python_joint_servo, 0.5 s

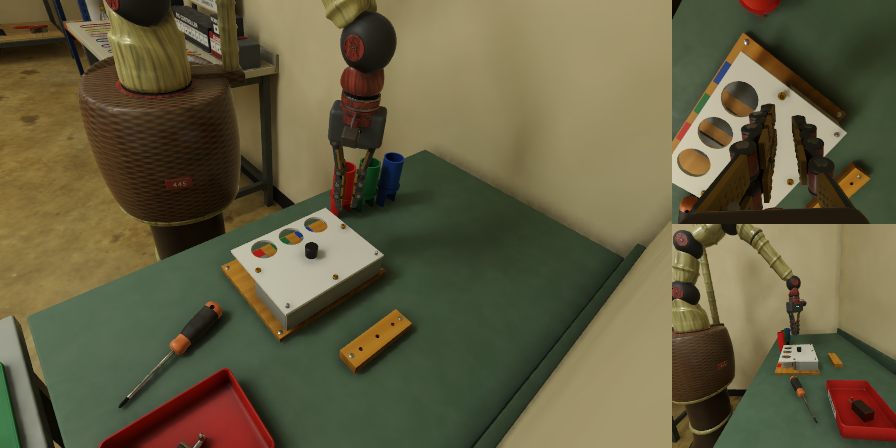R joints -31 18 34 88 0 39 -116, 519 299 157, 0 0 -100, 54 84 0, 15. Torso joints 300. Base. Camera 1033 8 581, -68 36 -64, 40 91 9
arm.servo_j([-0.549, 0.311, 0.599, 1.538, -0.002, 0.689, -2.020])
arm.gripper.move(0.015)
torso.move(0.300)
base.move(0.000, 0.000, 0.000)

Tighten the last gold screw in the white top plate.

arm.servo_j([-0.568, 0.391, 0.650, 1.519, 0.001, 0.582, -2.484])
